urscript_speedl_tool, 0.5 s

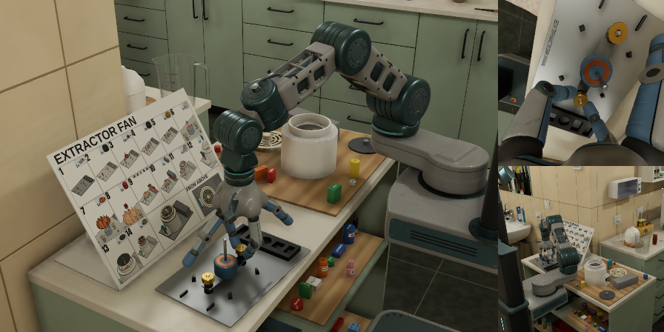R -27 748 1038, 0 100 0, -57 0 82, 21, tips 0 -22 157, 126 0 136, 0 18 158, -122 0 139. Base. Camera 797, -1 47 88, 100 1 0

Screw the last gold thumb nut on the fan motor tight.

speedl(in_tool([-0.001, 0.000, 0.001, 0.00, 0.00, 1.06]), a=5)
rq_move(247)
set_thumb([0.000, 0.002, 0.001])
set_index([0.000, 0.000, 0.000])
set_middle([0.000, 0.000, 0.000])
set_ring([0.000, 0.000, 0.000])
set_base([0.000, 0.000, 0.000])
